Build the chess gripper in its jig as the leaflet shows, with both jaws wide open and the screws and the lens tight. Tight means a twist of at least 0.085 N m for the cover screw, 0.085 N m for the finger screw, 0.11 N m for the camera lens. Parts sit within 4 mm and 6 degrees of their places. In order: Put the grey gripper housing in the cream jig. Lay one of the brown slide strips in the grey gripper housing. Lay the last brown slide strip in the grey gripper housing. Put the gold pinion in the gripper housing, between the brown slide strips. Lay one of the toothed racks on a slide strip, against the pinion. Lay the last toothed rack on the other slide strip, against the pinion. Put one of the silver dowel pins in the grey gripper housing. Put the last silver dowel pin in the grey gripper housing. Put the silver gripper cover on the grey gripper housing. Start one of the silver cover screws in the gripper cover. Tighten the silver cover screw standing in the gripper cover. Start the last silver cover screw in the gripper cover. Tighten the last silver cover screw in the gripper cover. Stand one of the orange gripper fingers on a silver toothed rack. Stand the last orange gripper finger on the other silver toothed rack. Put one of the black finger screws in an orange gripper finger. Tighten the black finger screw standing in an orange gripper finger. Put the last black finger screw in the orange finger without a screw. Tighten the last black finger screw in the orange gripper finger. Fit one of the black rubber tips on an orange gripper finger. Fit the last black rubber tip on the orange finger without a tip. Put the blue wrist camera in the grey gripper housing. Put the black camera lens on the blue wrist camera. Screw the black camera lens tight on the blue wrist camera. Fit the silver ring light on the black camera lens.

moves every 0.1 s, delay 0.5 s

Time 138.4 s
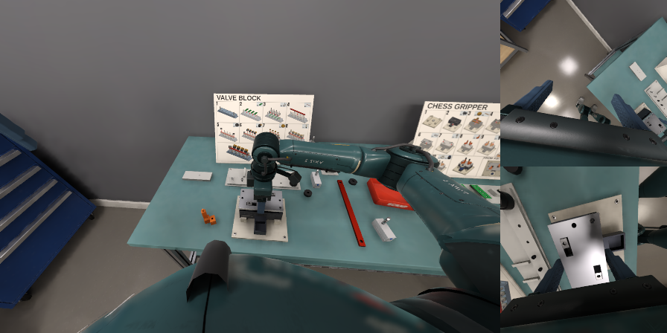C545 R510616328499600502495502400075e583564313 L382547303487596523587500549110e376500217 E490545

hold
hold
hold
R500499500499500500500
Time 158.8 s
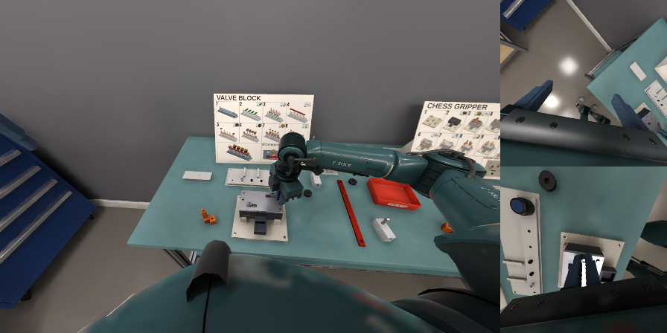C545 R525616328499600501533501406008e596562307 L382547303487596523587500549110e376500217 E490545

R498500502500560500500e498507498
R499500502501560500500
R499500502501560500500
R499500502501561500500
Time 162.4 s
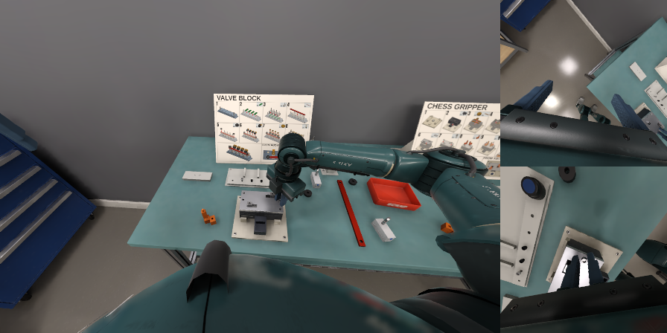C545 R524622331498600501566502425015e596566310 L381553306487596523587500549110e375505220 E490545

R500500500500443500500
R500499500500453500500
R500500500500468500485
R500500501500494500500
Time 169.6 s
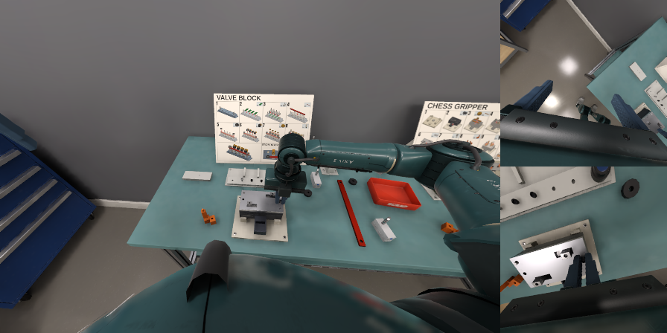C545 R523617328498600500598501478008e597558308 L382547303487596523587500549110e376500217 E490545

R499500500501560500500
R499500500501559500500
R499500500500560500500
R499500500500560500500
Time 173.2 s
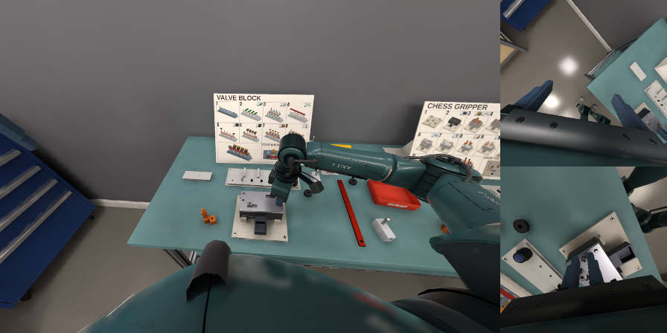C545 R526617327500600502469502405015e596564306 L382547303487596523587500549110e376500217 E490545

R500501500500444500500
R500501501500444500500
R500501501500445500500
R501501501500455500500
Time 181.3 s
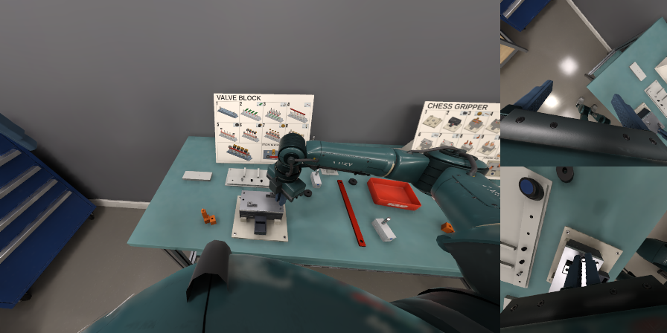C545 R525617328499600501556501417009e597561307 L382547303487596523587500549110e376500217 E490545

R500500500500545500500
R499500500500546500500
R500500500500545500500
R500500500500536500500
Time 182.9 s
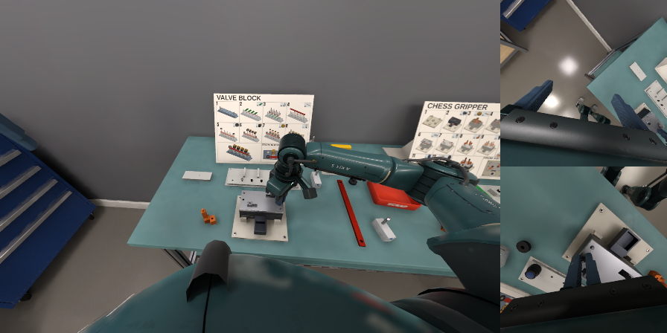C545 R526617326500600501431501427013e596567305 L382547303487596523587500549110e376500217 E490545

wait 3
R500496500
R500491501500499500505
R496488505500496500500
R492487509500492500500
R488488514500488500500
R485491517500485500500
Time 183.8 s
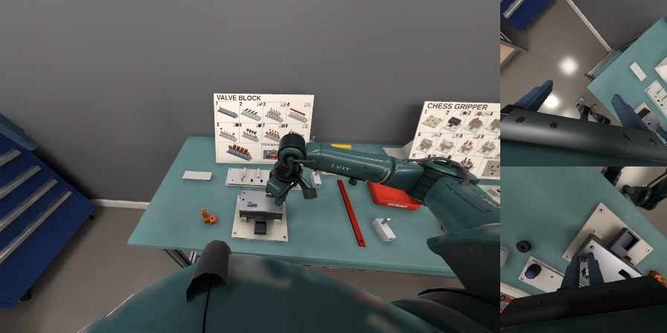C545 R526617326501600501431501427016e596567305 L382547303487596523587500549110e376500217 E490545

R482493519500482500500
R480495521500479500500
R478498525500475501500
R476500528501471501500
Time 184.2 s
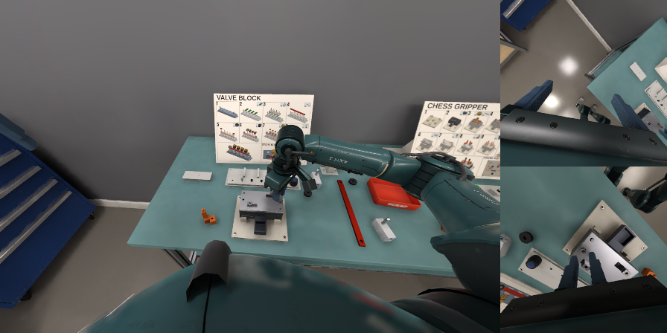C545 R524612329501600501438501422021e594565307 L382547303487596523587500549110e376500217 E490545

R474501530501468500500
R472503530501467500500
R473509530500469501500
R475515529500472501500
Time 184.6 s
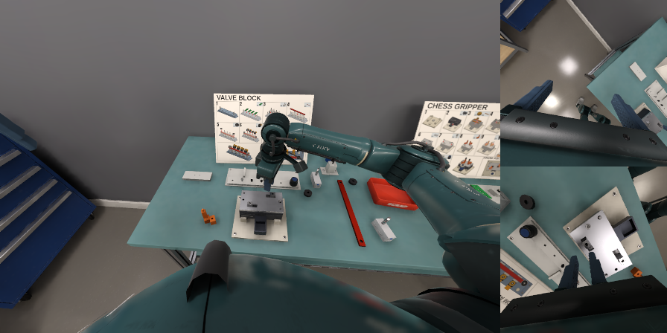C545 R515609338500600501463501407021e585563313 L382547303487596523587500549110e376500217 E490545

R478521525501476500500
R481524521501481500500
R486520515501487500500
R491513510501492501500
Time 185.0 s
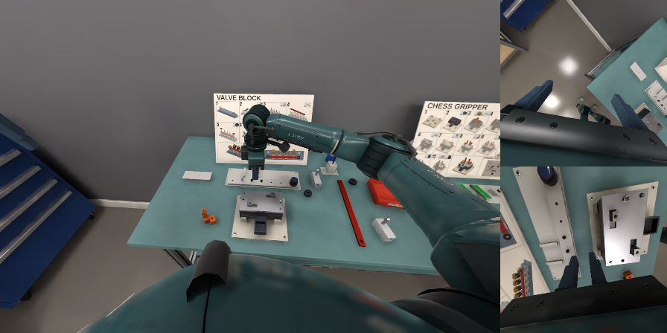C545 R503610351499600501509501400021e572560318 L382547303487596523587500549110e376500217 E490545

R496506505501496501500
hold
hold
hold
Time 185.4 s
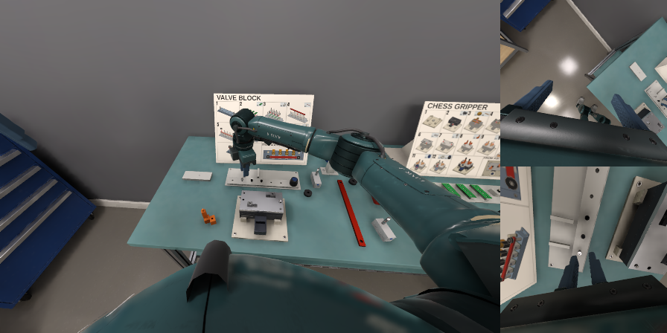C545 R494619362499600500540501408021e557560320 L382547303487596523587500549110e376500217 E490545

hold
hold
hold
R500503500
R500506499
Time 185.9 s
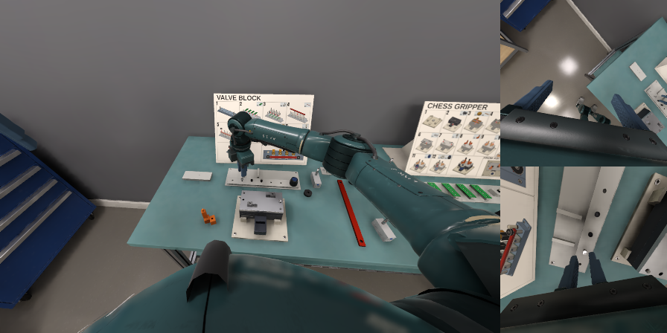C545 R492621364498600501545502411021e553561319 L382547303487596523587500549110e376500217 E490545

R500511499
R499515498
R499515498
R500513499
R500510500
R500506500
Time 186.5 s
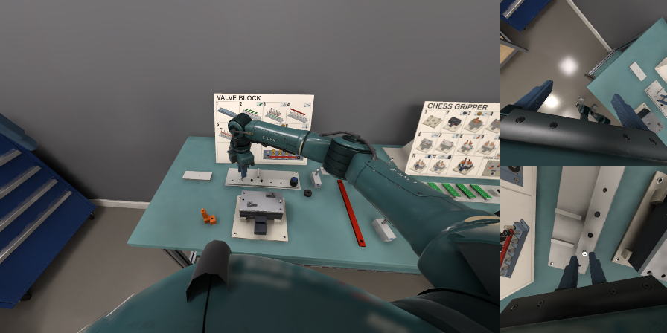C545 R492623363498600501545502411021e553561319 L382547303487596523587500549110e376500217 E490545

hold
hold
R500500500500500500480
hold
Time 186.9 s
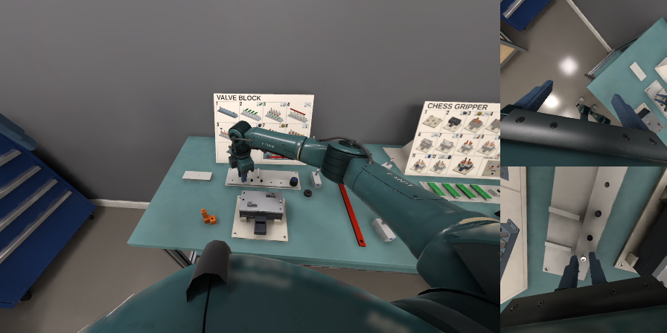C545 R492629363498600501545502411021e552564318 L382547303487596523587500549110e376500217 E490545

hold
hold
hold
hold
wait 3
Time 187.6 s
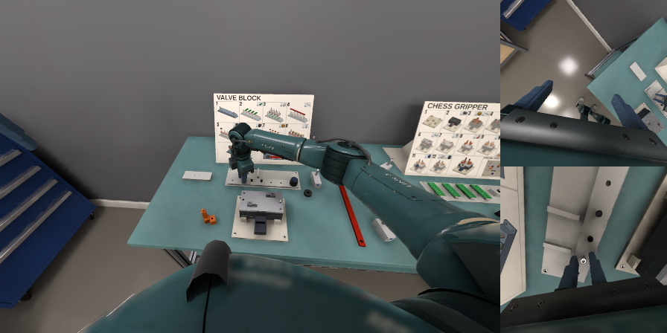C545 R492630363498600501545502411020e552565318 L382547303487596523587500549110e376500217 E490545

hold
R500497500
R500493499
R500486499500497500500
R501480497500492500500
R501476491500481499500
R501476484500469499500
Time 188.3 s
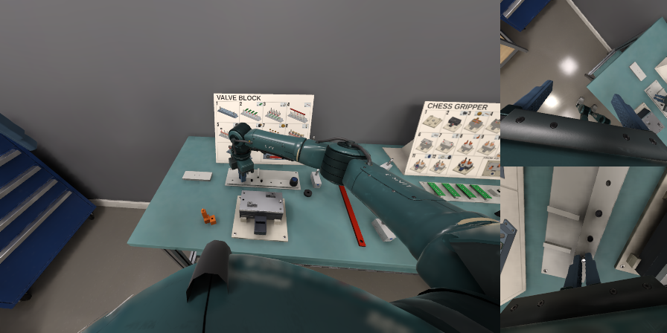C545 R492630363498600501545502411008e552565318 L382547303487596523587500549110e376500217 E490545

R501478480499462500500
R502480479499460500500
R502484479499459500500
R501488479500457500500
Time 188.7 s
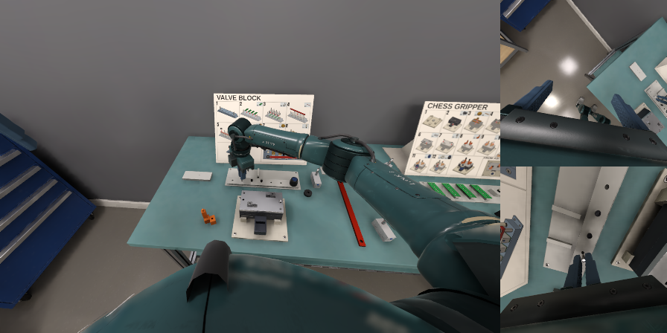C545 R492624362498600501550502413008e554562319 L382547303487596523587500549110e376500217 E490545

R501489479500456500500
R501490479500457499500
R501491479499456499500
R501493480499457500500
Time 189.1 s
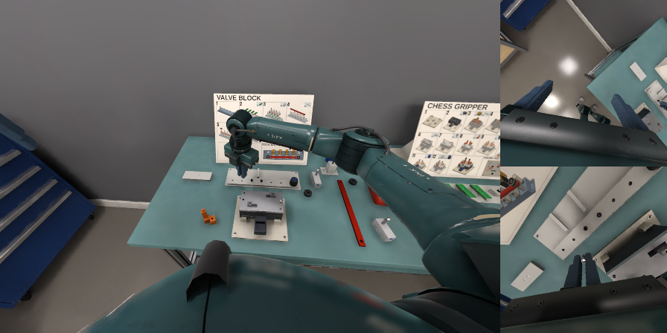C545 R492614355498600500587502450008e560557320 L382547303487596523587500549110e376500217 E490545

R501496481500459500500
R501498480500461500500
R501500481500464500500
R501502483500468500500
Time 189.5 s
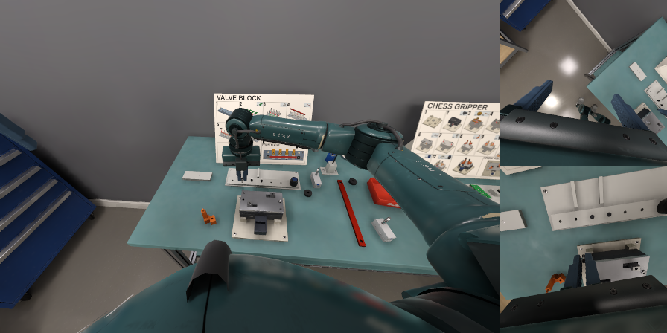C545 R491609345498600500599502513008e564554321 L382547303487596523587500549110e376500217 E490545

R501506486499476500500
R500508491499485500500
R500508495500493500500
R500506498
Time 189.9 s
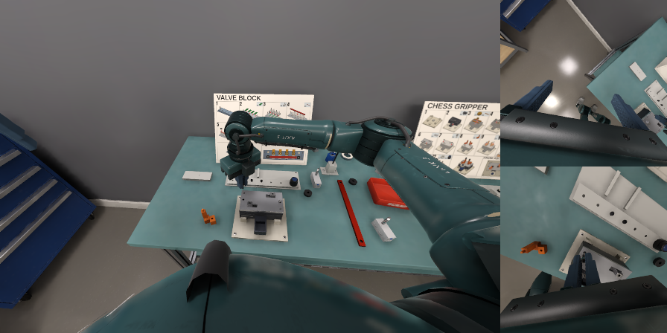C545 R491607335499600499573501568008e567552321 L382547303487596523587500549110e376500217 E490545

R500503500500500500500
hold
R500500500
hold
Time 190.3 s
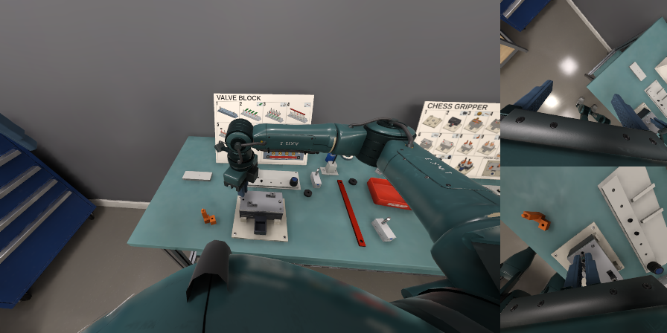C545 R492609329500600498543502590008e568553320 L382547303487596523587500549110e376500217 E490545

hold
hold
hold
hold
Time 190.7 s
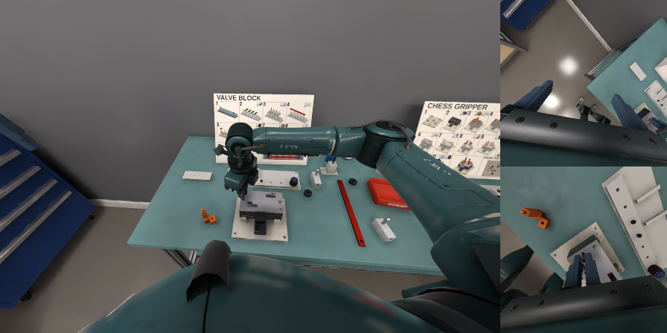C545 R492611328500600498541502591008e568553320 L382547303487596523587500549110e376500217 E490545

R500501500
R500502500
R500503499
R500503499
R500504499
R500505500
R501505500
R501506500
R500505500
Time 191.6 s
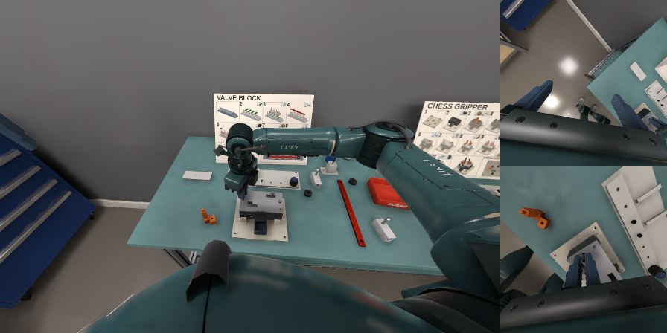C545 R492612328500600498542502591008e568554320 L382547303487596523587500549110e376500217 E490545

R500505500
R500500500
hold
hold
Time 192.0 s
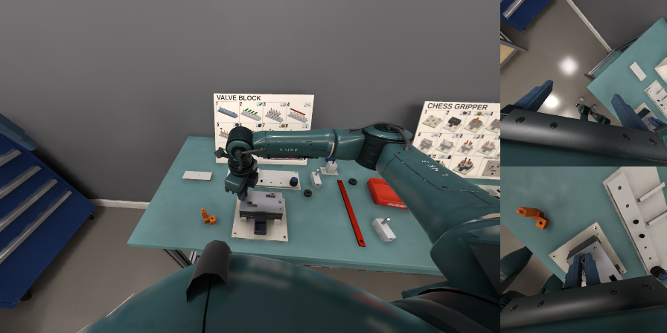C545 R492614328500600498542502591008e568555320 L382547303487596523587500549110e376500217 E490545

hold
hold
hold
hold
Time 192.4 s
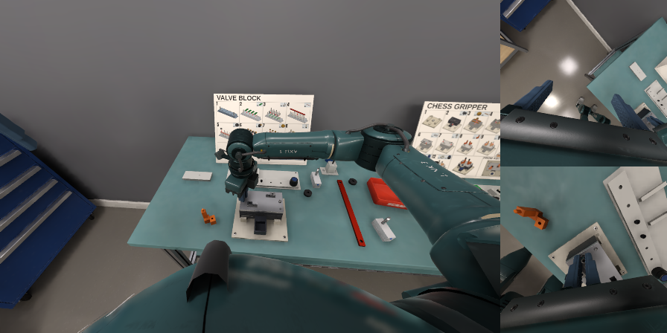C545 R492615328500600498542502591008e568555320 L382547303487596523587500549110e376500217 E490545

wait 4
R499501500
hold
R499501500
R499502500
hold
hold
R500502500
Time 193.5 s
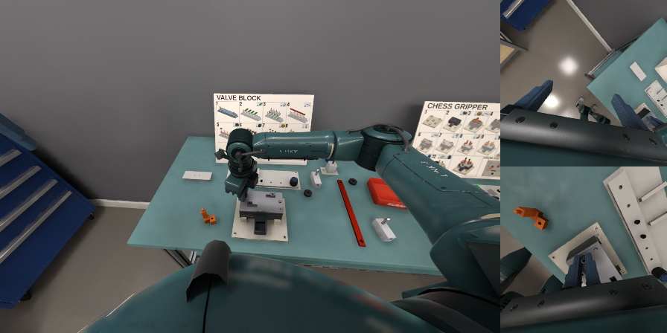C545 R492615328500600498542502591008e568555320 L382547303487596523587500549110e376500217 E490545

R500503500
hold
R501502500
hold
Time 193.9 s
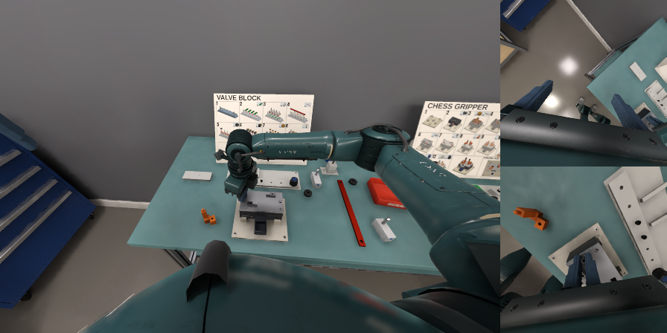C545 R491615328500600498542502591008e568555320 L382547303487596523587500549110e376500217 E490545

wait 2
R500502500500512500500
R500502500500526499500
R500502500500542499500
R500502500500554500500
